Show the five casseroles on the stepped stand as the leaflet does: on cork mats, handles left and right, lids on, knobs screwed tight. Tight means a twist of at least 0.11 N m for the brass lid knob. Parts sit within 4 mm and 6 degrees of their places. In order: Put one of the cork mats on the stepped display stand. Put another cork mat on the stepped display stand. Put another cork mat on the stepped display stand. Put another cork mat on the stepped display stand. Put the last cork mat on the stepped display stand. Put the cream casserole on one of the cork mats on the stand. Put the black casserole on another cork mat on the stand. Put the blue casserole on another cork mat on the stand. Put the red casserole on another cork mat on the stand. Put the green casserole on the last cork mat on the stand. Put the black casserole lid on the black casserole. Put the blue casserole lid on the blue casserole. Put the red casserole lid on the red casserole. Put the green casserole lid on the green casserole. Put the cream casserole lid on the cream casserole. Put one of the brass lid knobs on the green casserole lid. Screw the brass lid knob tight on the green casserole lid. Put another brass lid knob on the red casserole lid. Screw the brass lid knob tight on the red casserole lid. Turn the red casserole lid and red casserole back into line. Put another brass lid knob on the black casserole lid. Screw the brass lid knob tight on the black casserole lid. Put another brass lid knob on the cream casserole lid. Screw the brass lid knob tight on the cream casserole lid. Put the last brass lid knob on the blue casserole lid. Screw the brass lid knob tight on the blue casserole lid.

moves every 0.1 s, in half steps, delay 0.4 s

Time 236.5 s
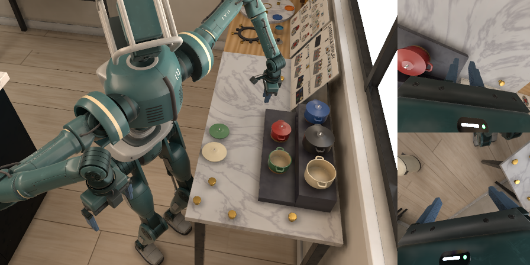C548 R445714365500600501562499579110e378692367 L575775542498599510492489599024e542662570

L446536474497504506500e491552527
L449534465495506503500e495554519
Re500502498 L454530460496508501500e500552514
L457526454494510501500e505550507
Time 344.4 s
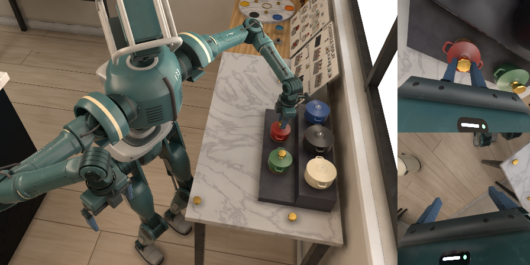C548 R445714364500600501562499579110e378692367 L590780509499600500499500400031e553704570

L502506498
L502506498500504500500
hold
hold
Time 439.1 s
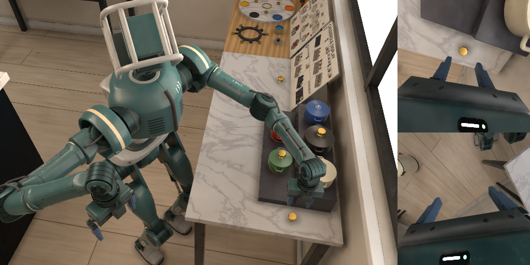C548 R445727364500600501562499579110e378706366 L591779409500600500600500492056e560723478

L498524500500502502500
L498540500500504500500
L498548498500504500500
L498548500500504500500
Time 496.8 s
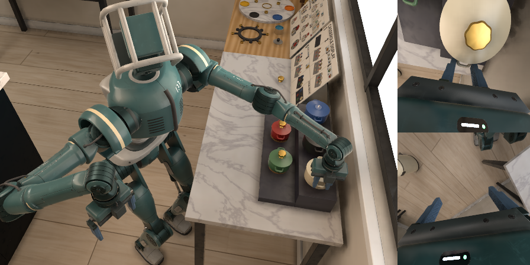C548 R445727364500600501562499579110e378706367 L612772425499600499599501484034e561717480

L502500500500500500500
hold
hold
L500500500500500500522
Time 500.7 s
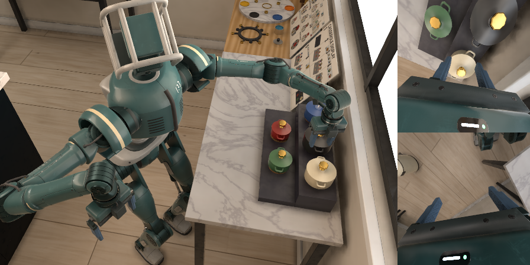C548 R445727364500600501562499579110e378706367 L612749457500600499599500516056e572713517

Re498494502 L492502594500474502500
L492502594502474502500
L490498592502474500500
L488500593500474500500
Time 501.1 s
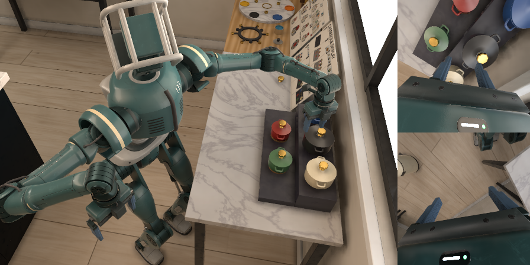C548 R445727364500600501562499579110e378707366 L609749477501600499594500535056e570715536

L490502594500474500500
L490504592500476502500
L492508592500476502500
L494510592500476500500
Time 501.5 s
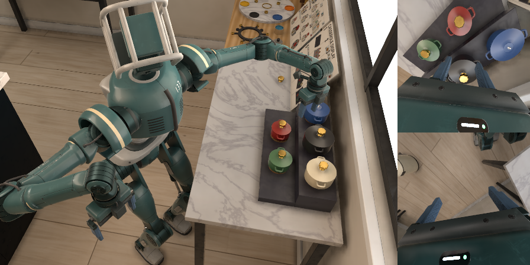C548 R445727364500600501562499579110e378706367 L608749498500600499584500553056e564714554

L493510588500476500500
L493510586502476500500
L493516586502476500500
L491520590500476500500
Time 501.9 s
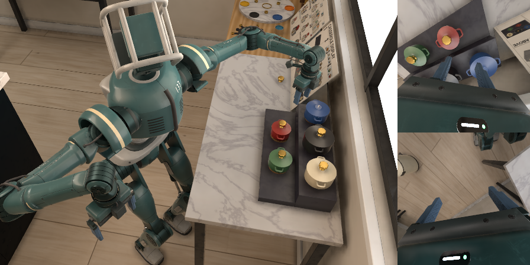C548 R445727364500600501562499579110e378706367 L606751518500600499573501569056e554712569

L490518592500476500500
L488516593500476500500
L487518591500476500500e455490527
Re500500500 L487518589500476500500
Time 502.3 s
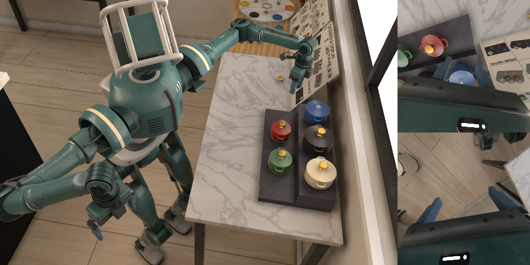C548 R445727364500600501562499579110e378706367 L604754538500600499559500581056e544709579

L491520588500478500500
L495522588500476500500
L497528587500476500500e482502509
L501530587502476500500
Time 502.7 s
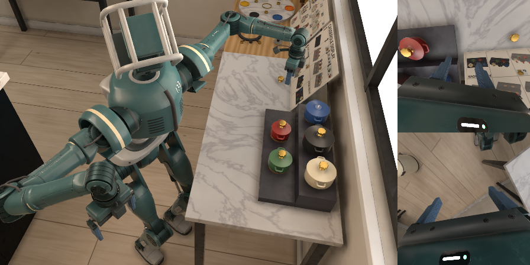C548 R445728364500600501562499579110e378707366 L602758558500600499543501590056e533705586

L507536588502476500500
L512544587500478500500
L516548582500478500500
L517548576502478500500
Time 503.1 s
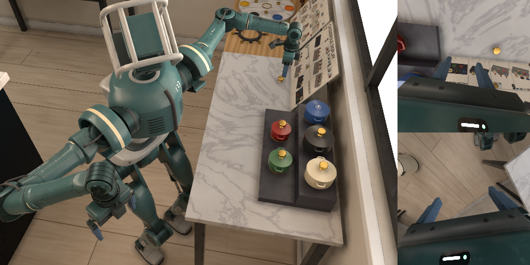C548 R445728364500600501562499579110e378706367 L601763577500600499526501597056e527703589

L518552572502478498500
L521558568500478498500
L520560552500482500500
L517558533502488500500
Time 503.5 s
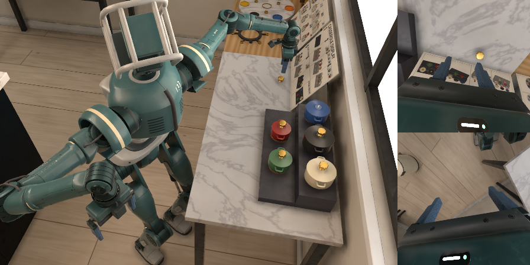C548 R445727364500600501562499579110e378706367 L604773596500600499509501600056e529705588

L511548516502492498500
L505538507
L501524504500498500500
L502514502
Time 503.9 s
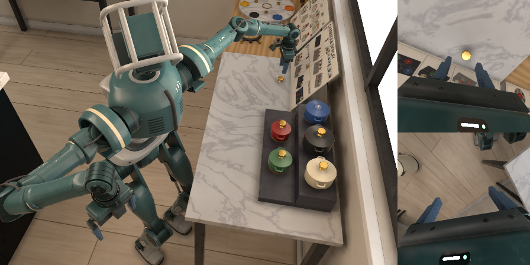C548 R445727364500600501562499579110e378706367 L608785609500600499494501600056e540710582

L500508500
L500506500
hold
L500502498
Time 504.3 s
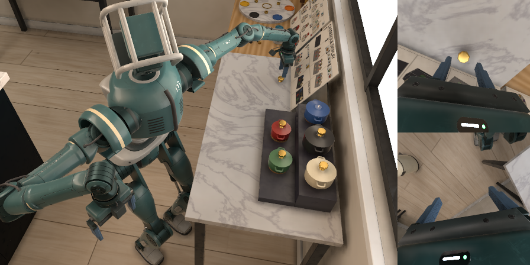C548 R445727364500600501562499579110e378706367 L609792611501600499491501600056e546714578

hold
L500500500
hold
hold
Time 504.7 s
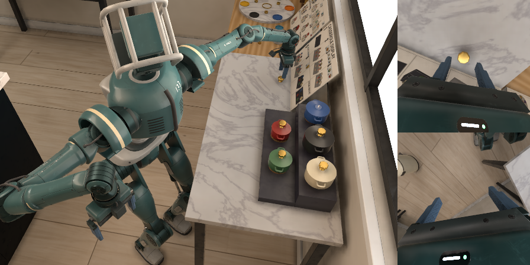C548 R445727364500600501562499579110e378706367 L609793611501600499491501600056e546715577

L500510500
L502520500
L502528500
L502532502
L502532502
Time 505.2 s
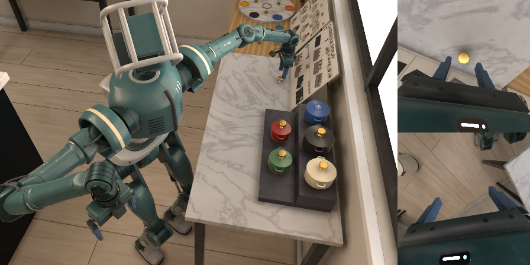C548 R445727364500600501562499579110e378706367 L609794611501600499491501600056e546715577

L500528500
L500518500
L500510500
hold
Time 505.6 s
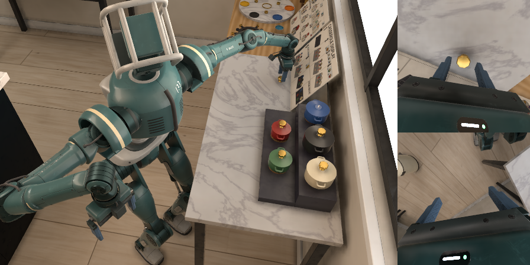C548 R445727364500600501562499579110e378706367 L609800611501600499491501600056e549719574

L500502500
hold
hold
L500500500500500500460
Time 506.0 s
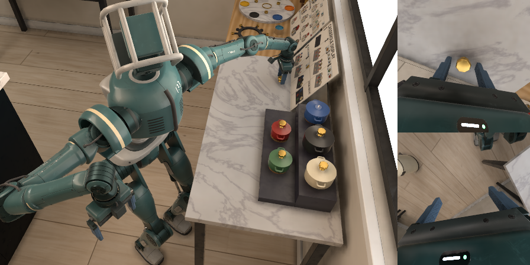C548 R445727364500600501562499579110e378706367 L609804611501600499491501600056e551723571

L500500500500500500460
L500500500500500500460
L500500500500500500460
L500500500500500500464
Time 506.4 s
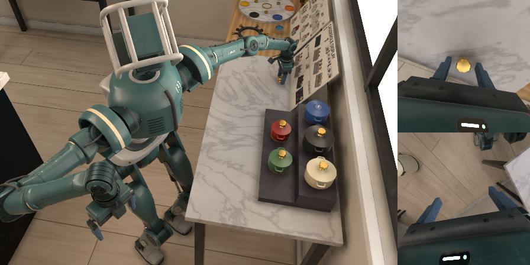C548 R445727364500600501562499579110e378706367 L609804611501600499491501600056e551724571

hold
hold
hold
L500488500500498500500
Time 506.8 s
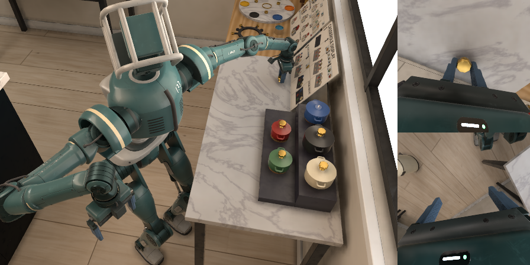C548 R445727364500600501562499579110e378706367 L609804611501600499491501600031e551724571

L500472498500496500500
L499454496500492500500
L498444489500490500500
L495436479500484500500
L495430469498478500500
L491430456500472500500
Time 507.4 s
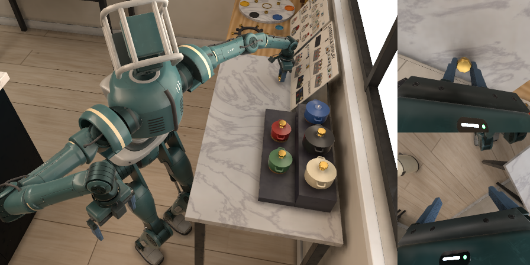C548 R445727364500600501562499579110e378706367 L609801611501600500490501599031e550720573

L487434443500468500500
L485438433500466500500
L486440427498466502500
L486438427498464502500
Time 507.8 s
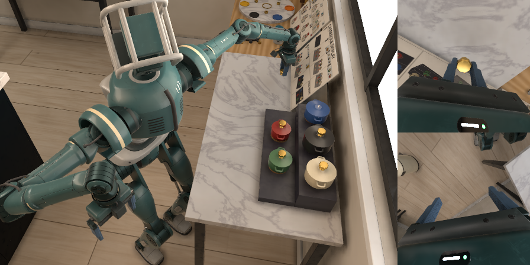C548 R445727364500600501562500579110e378706367 L609787607501600500478501597031e541711581

L485438431500464502500
L487444433500464500500
L491452434498464500500
L497462437498464502500
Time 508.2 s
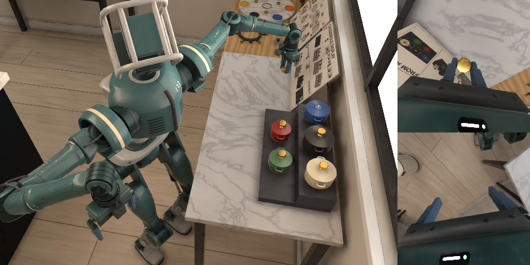C548 R445727364500600501562500579110e378706366 L606773593501600500454500589031e531705587

L504474440498466502500
L512482441500466500500
L518486444500464500500
L519490446500464500500
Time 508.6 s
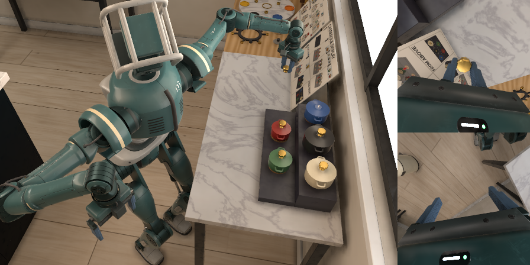C548 R445727364500600501562499579110e378706367 L604761578501600501432500573031e528703589

L519492446500464500500
L519492446498466500500
L524492445498466500500
L524492445500464500500
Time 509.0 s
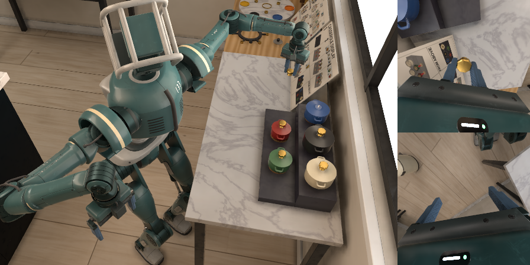C548 R445727364500600501562499579110e378706367 L606756566501600501415500553031e533704586

L522492445500464500500
L519492448500466500500
L519494448500466500500
L521494449500464498500
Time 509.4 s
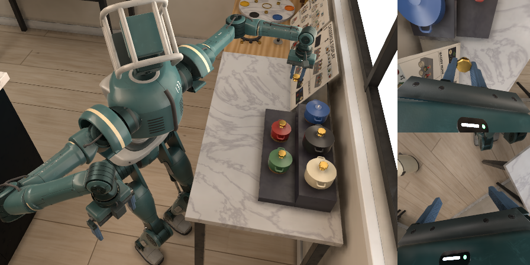C548 R445727364500600501562499579110e378706367 L610754554500600500404500528031e540707582

L521492447500464498500
L523492449500464500500
L524494453500466500500
L527498458500466500500
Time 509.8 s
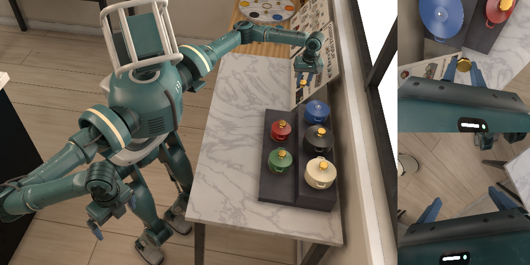C548 R445727364500600501562499579110e378706367 L615753543500600500400500502031e548710576

L530502465500466500500
L531506471500464500500e524500466
Re500498500 L530510479500466498500
L527512484500470498500
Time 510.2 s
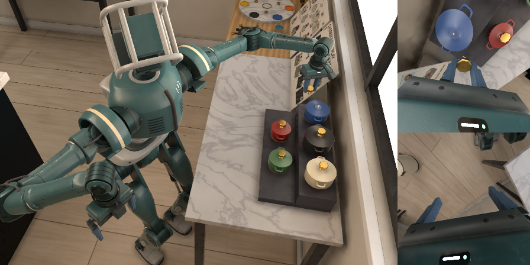C548 R445727364500600501562499579110e378706367 L620751532500600501403500475031e555713568

L522516488500474500500
L516520491500480500500
L509522493500484500500
L504518499500490500500
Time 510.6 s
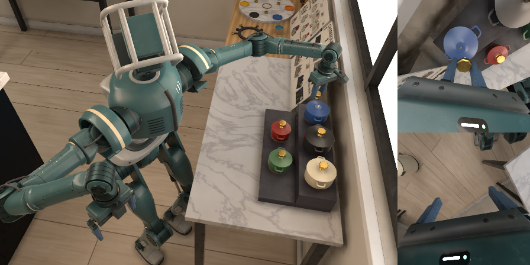C548 R445727364500600501562499579110e378706366 L626753526500600501413501450031e561714560

L502512500
L500508500500498500500
L500504502
L500502502
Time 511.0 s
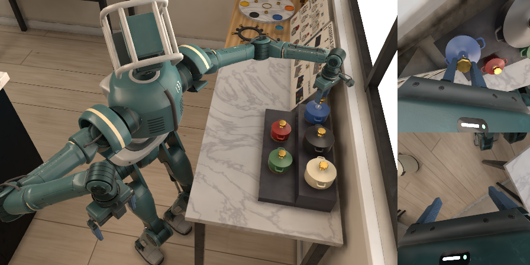C548 R445727364500600501562499579110e378706367 L630757523500600501423500436031e563715555

hold
L500500500
hold
hold
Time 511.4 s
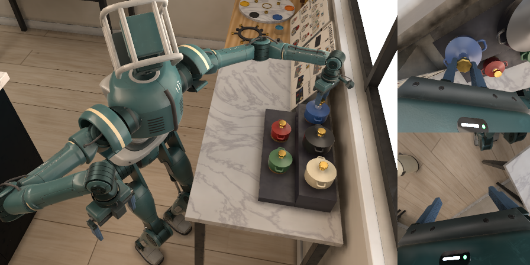C548 R445727364500600501562499579110e378706367 L630759524500600501424500435031e563716555

L500504500
L500506500
L500506500
L500506500
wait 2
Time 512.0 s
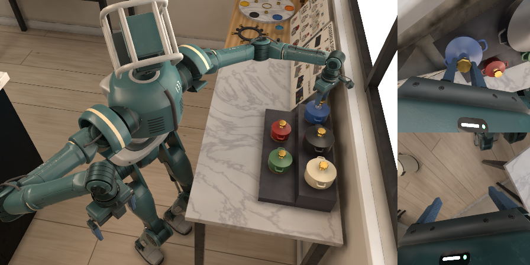C548 R445727364500600501562499579110e378706367 L630760524500600501424500435031e563716555

hold
hold
hold
L500502500
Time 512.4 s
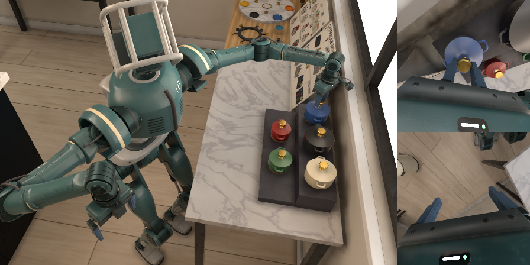C548 R445727364500600501562499579110e378706367 L630761524500600501424500435031e563716556

L500506500
L498510500
L498508500
L500506500
L500506500
L500504500
L500506500
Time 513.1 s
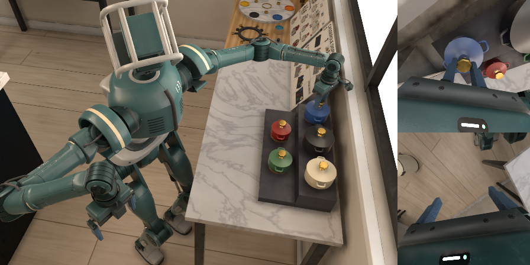C548 R445727364500600501562499579110e378706367 L630762524500600501424500435031e563717556

hold
hold
hold
L502506500500512500500
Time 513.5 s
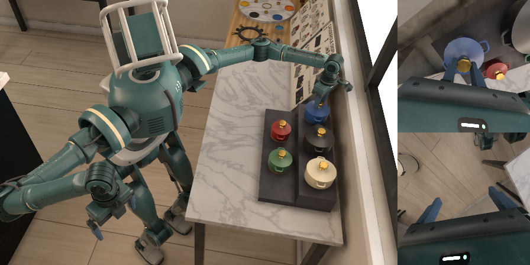C548 R445727364500600501562499579110e378706367 L630763524500600501424501435031e563717556

L502504498500528500500
L502504498500560500500
L502504500500592500500
L504506501500606500500
L504506499500610500500
L504506499500610500500
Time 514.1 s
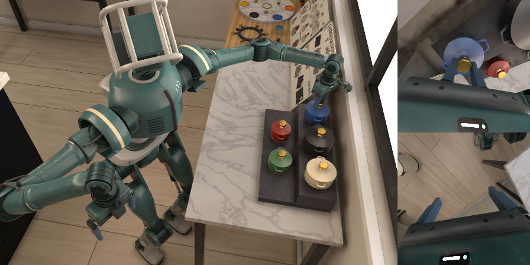C548 R445727364500600501562499579110e378706367 L630763524500600501418501442031e563717556

L504506499500610500500
L502506498500610500500
L502506498500608500500
L503506496500608500500e500494500
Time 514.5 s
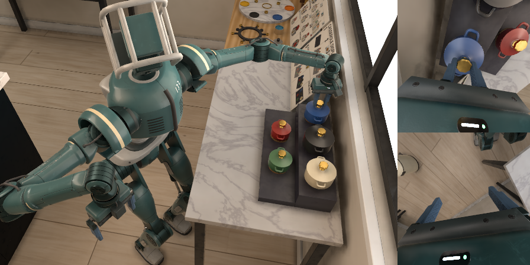C548 R445727364500600501562499579110e378706367 L631763523501600501401500512031e563717555

L501506496500608500500e500496500
L501506496500610500500e500498500
Re502504498 L501506496500610500500e500498498
L501506496500610500500e502498498
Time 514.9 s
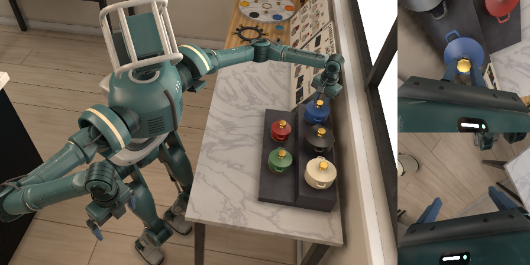C548 R445727364500600501562499579110e378706367 L631763522501600500442500581031e563718555

L501506496500608500500
L501508496500610500500
L500508498500610500500
L500508498500610500500
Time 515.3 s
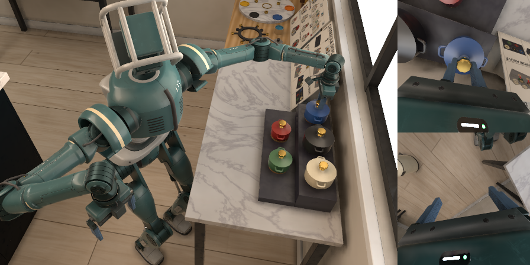C548 R445727364500600501562499579110e378706367 L631763522501600499520500598031e563716555

L500508498500610500500
L500508498500610500500
L498508500500610500500
L498508500500610500500e497496506
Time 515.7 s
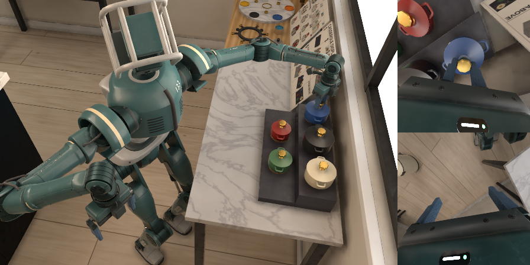C548 R445727364500600501562499579110e378706367 L630763521500600499585501553031e563716555

L498508500500610500500e499494506
Re502502498 L498508500500610500500e499496504
L500508500500608500500
L500508502500608500500
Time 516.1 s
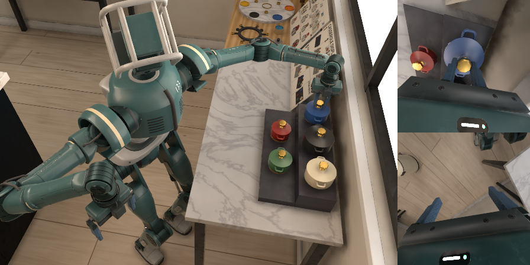C548 R445727364500600501562499579110e378706367 L629763522499600500597501474031e563717555

L500508500500604500500
L500508500500572500500
L500506500500538500500
hold
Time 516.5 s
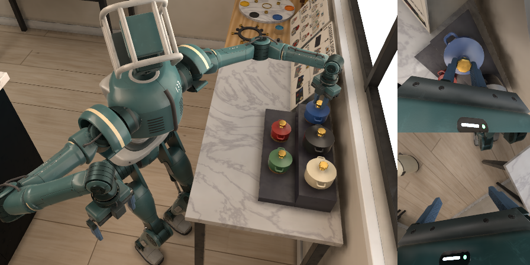C548 R445727364500600501562499579110e378706367 L629763523499600500548501412031e563715556

L500506498500506500500
hold
hold
L500502500500500500515
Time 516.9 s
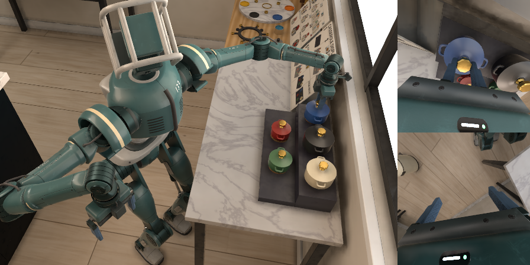C548 R445727364500600501562499579110e378706367 L629763523500600501495501400031e563716556

L500498500
L500496500500496500500
L500496500500486500500
L502500500500452500500
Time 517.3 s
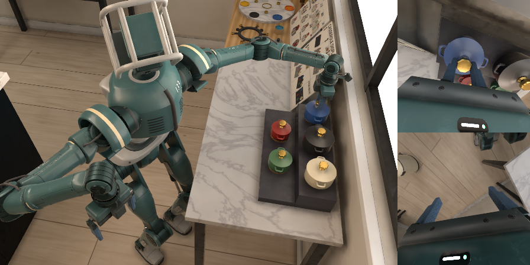C548 R445727364500600501562499579110e378706367 L629763523500600501493501400031e563716556

L502502498500418500500
L502502498500402500500
L502500500500398500500e500496502
Re500500500 L502500500500398500500
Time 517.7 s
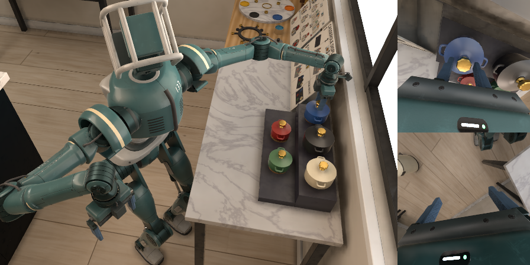C548 R445727364500600501562499579110e378706367 L629763523499600501498501400046e563716556

L502498500500400500500
L500500500500398500500
L500500500500398500500
L500500500500398500500
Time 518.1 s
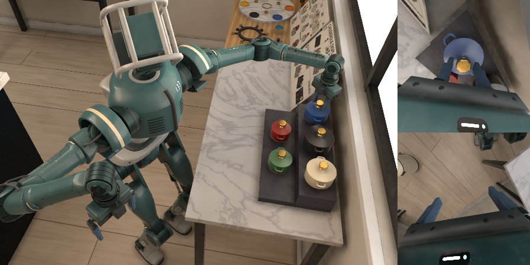C548 R445727364500600501562500579110e378707366 L629763523499600500562501421046e563716556

L498500500500398500500
L498500500500400500500
L500500500500398500500
L500500500500398500500
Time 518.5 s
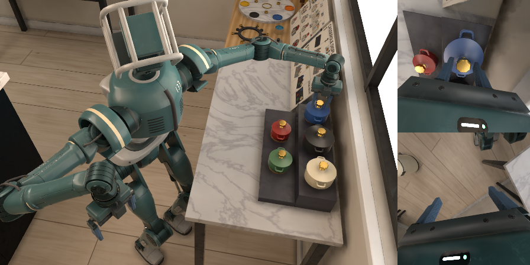C548 R445727364500600501562499579110e378706367 L629763522499600499599501486046e563715555

L500500500500398500500
L500500500500398500500
L500500500500400500500e502496500
L500500500500398500500e500494502
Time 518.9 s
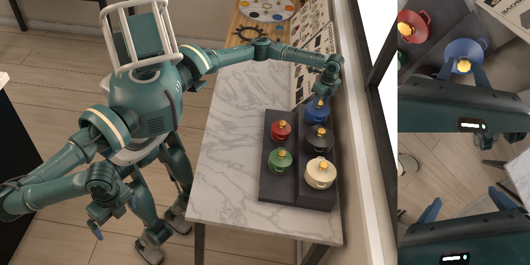C548 R445727364500600501562499579110e378706367 L630763521500600499581500559046e563716556

Re500500500 L500500500500398500500
L498500500500400500500
L500500500500400500500
L500502500500398500500
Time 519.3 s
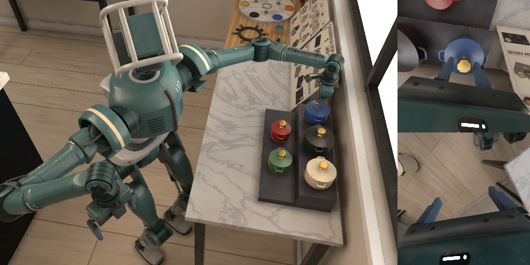C548 R445727364500600501562499579110e378706367 L630763521500600500517500599046e563717555

L500502500500398500500
L500500500500400500500
L500498500500398500500
L500498500500398500500
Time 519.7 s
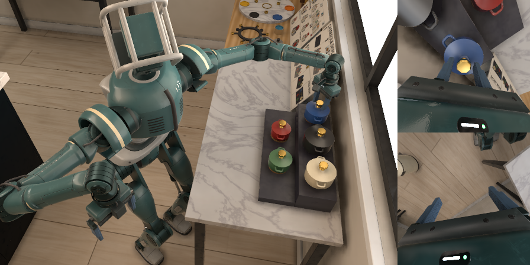C548 R445727364500600501562499579110e378706367 L631763522501600500444500583046e563716555

L500500500500398500500
L502500500500398498500
L502502500500404500500e500496502
Re500500500 L500502498500436500500
